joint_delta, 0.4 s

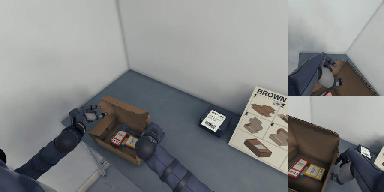R joints 40 35 -66 124 14 -75 86, 476 -35 990, 11 37 -92, 99 -8 9, 17, tips 15 24 124, 15 68 125, 6 43 74, -10 40 66, -21 39 60. L joints -5 21 -30 138 -39 -79 124, 472 186 1065, 84 -32 -44, -36 -93 0, 24, tips 15 -20 124, 15 -74 125, 6 -43 74, -10 -40 66, -21 -39 60. Torso joints 806. Base. Camera 114 -277 1655, 61 39 -69, 47 -88 -9

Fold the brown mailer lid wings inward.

R584471467434652504335501t500500500i500501500m500500500r500500500l500500500 L500500501500501500500501t500500500i500500500m500500500l500500500 B500500500
